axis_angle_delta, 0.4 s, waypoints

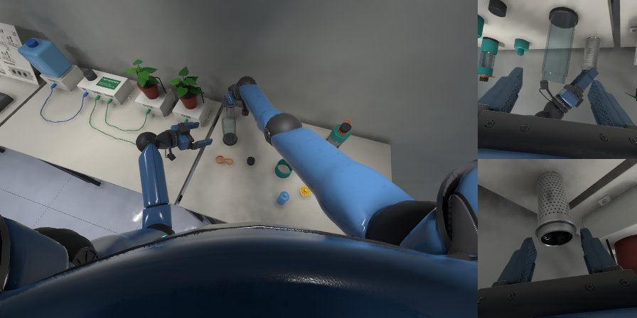R 781 -12 122, 48 29 -83, -53 85 0, 64. L 558 115 176, 46 -73 -50, 85 53 0, 94. Base. Camera 93 -4 850, 44 -3 -90, -7 -100 0

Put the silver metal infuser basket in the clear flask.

right position: 0.0 0.0 -0.1
left position: 0.0 0.0 0.0
base: 0.0 0.0 0.0
